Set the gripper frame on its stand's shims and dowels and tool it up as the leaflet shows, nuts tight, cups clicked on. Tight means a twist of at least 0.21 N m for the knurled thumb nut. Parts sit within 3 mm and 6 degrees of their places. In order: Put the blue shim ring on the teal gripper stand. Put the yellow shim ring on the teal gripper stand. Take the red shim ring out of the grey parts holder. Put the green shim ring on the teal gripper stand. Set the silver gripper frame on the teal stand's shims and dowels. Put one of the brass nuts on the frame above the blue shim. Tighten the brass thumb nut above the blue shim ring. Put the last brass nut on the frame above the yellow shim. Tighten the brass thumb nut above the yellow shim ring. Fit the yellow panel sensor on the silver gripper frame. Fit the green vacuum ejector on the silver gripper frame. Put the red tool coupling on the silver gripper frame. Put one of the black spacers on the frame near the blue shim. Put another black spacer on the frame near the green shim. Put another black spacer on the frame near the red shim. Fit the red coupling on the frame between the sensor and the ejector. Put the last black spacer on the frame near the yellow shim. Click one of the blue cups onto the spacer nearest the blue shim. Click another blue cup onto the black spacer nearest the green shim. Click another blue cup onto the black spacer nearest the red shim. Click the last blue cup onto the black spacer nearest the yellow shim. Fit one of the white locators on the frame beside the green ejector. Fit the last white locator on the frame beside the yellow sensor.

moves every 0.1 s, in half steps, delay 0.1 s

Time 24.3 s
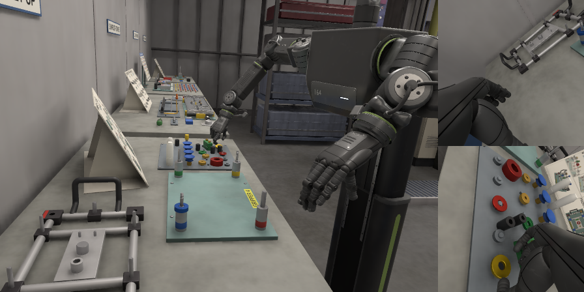C516 R508600603496597524446518418027t513512591i513566592m506537562r492534555l482533550e564494611 L548555372500600500594500534081t513510603i518411604m503410605r489410602l476412586e645506366

R499524503501500504500
R499522503t500503500i500497500
R501514504t501505500i501495500
R503508501
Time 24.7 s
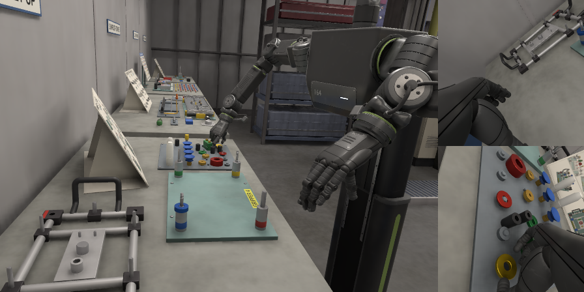C516 R507604603494597524446517418026t513512591i513566592m506537562r492534555l482533550e563497611 L548555372500600500594500534081t513510603i518411604m503410605r489410602l476412586e645506366

Ri500495500
Ri501495500
Rt500501500i501495500
R500500500t499498499i500499499
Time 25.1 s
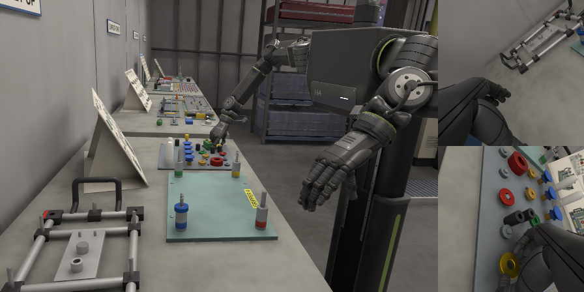C516 R507605604494597524446517418019t514517591i514560592m506537562r492534555l482533550e563498611 L548555372500600500594500534081t513510603i518411604m503410605r489410602l476412586e645506366

Rt499499499m500500499r500500499l500500499
Rt500502499i500497499m500500498r500500498l500500498
hold
Rm500500498r500501498
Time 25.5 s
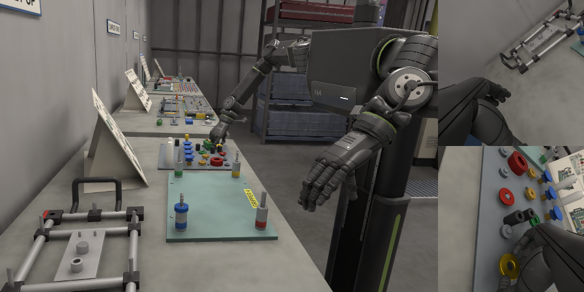C516 R507605604494597524446517418020t513515590i514559591m506537561r492534554l482533549e563498611 L548555372500600500594500534081t513510603i518411604m503410605r489410602l476412586e645506366

Rl500501499
R502498499
R502492499
R503484497
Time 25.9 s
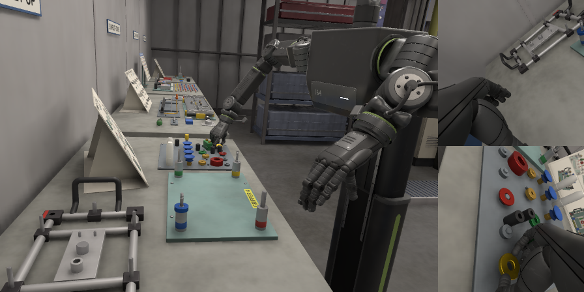C516 R507605604494597524446517418018t514517591i514559591m506537559r492534553l482533548e563498611 L548555372500600500594500534081t513510603i518411604m503410605r489410602l476412586e645506366

R502470493497498499500
R504458488495496498500
R506442475492494496500
R509432454490492495500
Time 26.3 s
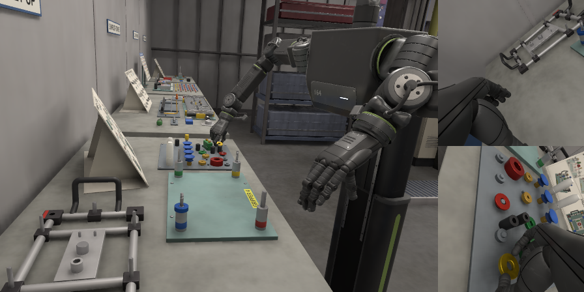C516 R507601603494597523447516417018t514517590i514559592m506537559r492534553l482534548e565496611 L548555372500600500594500534081t513510603i518411604m503410605r489410602l476412586e645506366

R512426428487490494500
R515428405487488492500
R517434388486488490500
R520442378486486490500
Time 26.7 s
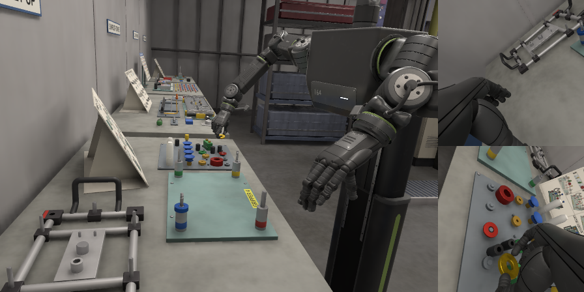C516 R509589592496599516452513413018t514517590i514558592m506537559r492534553l482534548e569488611 L548555372500600500594500534081t513510603i518411604m503410605r489410602l476412586e645506366

R520452372486486490500
R521458369485486488500
R522464367485486488500
R522470365485488488500
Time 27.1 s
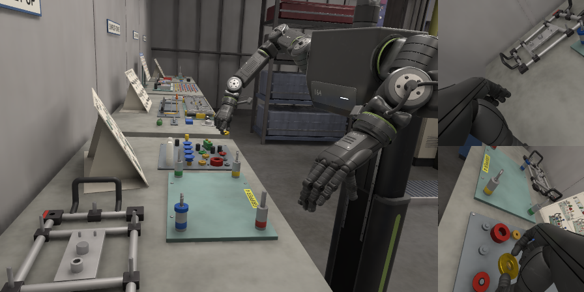C516 R513579567502600508461508408018t514517590i514558592m506537559r492534553l482534548e565482609 L548555372500600500594500534081t513510603i518411604m503410605r489410602l476412586e645506366

R521476363485488488500
R521480363485488486500
R521484363486486486500
R522488365487486488500
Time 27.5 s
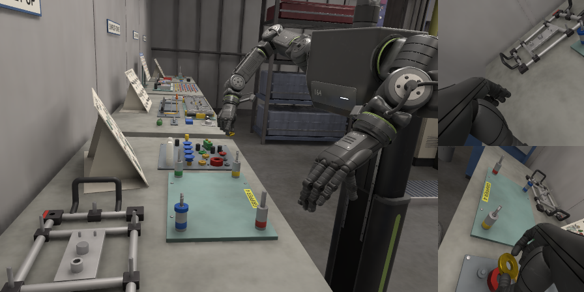C516 R517575543509600501468504405018t514517590i514558592m506537559r492534553l482534548e556487608 L548555372500600500594500534081t513510603i518411604m503410605r489410602l476412586e645506366

R521496374490488489500
R519504387490490489500t499500500
R514512410492492490500
R512518432493494492500
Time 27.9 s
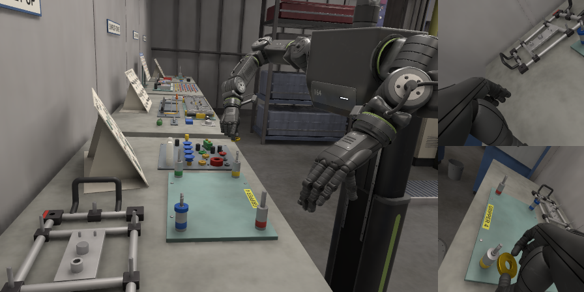C516 R520575524516599497475501403018t514517590i514558592m506537559r492534553l482534548e548498606 L548555372500600500594500534081t513510603i518411604m503410605r489410602l476412586e645506366

R507520461t499502500i500497499
R506518481497498499500t500502500
Ri500499500
R502504499t501504500i500496501m500500503r500499503l500499502
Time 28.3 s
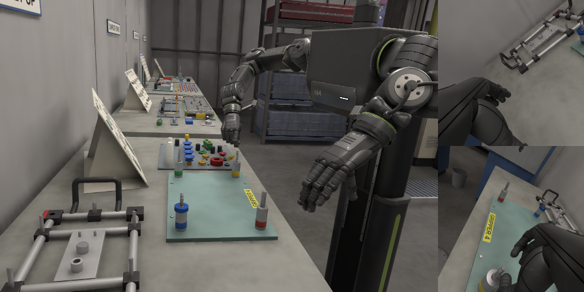C516 R521578515520598494478499402015t513518591i515555591m506537559r492534553l482534548e543508603 L548555372500600500594500534081t513510603i518411604m503410605r489410602l476412586e645506366

Rt501505500
Rt501505500i500496501
Rt501504500i501495500
Rt501504500i501495500
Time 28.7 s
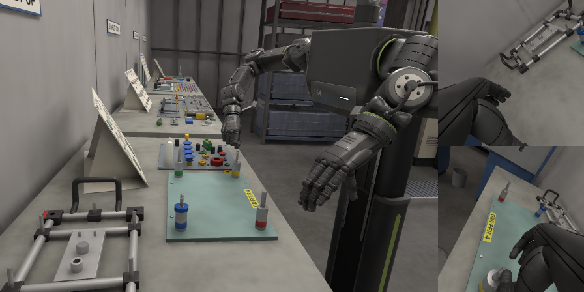C516 R521579515520598494478499402009t514523591i515552592m506536562r492533555l482533550e543508603 L548555372500600500594500534081t513510603i518411604m503410605r489410602l476412586e645506366

Ri501495500
Rt500503500i500495500
Rt500503500i500495500
Rt500504500i500496499
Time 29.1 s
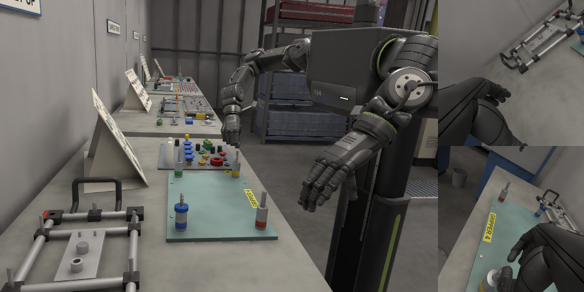C516 R521579515520598494478499402001t515527591i516545592m506537562r492533555l482533550e543508603 L548555372500600500594500534081t513510603i518411604m503410605r489410602l476412586e645506366

Rt500504500
Rt500505500
Rt500505500
Rt500505500e507512502
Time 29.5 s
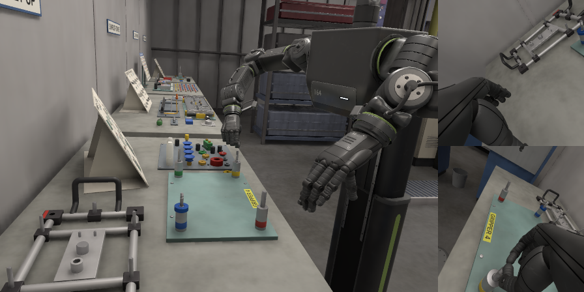C516 R521579515520598494478499402000t515531591i516542591m506537562r492533555l482533550e543508603 L548555372500600500594500534081t513510603i518411604m503410605r489410602l476412586e645506366

Rt500503499
Rt500503498i500497498m500500499r500500499e513524502
Ri501496498m500500498r500500498l500501498e517524505
Rm500500497r500500497l501500498e517530500
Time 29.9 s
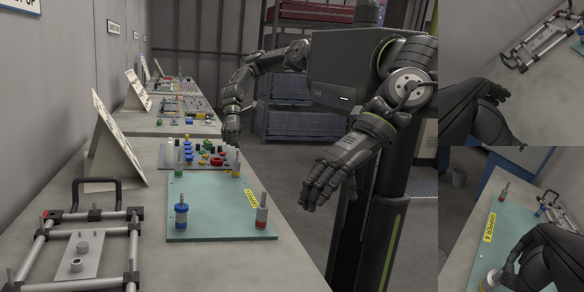C516 R521579514520598494478499402000t514534591i516543592m506537562r492533555l482533550e544510603 L548555372500600500594500534081t513510603i518411604m503410605r489410602l476412586e645507366

Rl501500498e522536501
Rm500500498l500500498e528546501
Rm500500498r500501498e535560498
Rl500501499e544574493
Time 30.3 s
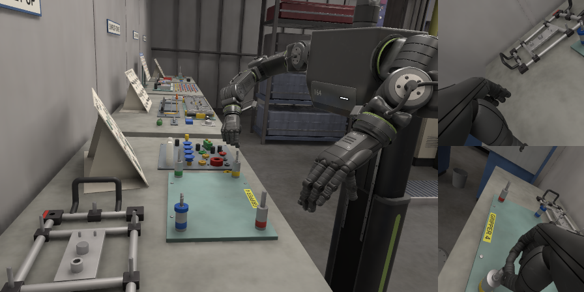C516 R521579515520598494478499402000t514533591i517542591m506537559r492533552l482533547e549519604 L548555372500600500594500534081t513510603i518411604m503410605r489410602l476412586e645507366

R501496502t500501499i500500499r500501499e543572489
R503488501t500493501i499509501m500500501r500500501l500500501e529546492
R503474501t499483501i498520501m499500504r500499503
R501456502501502502500t498480500i497524500m499500505r500499504
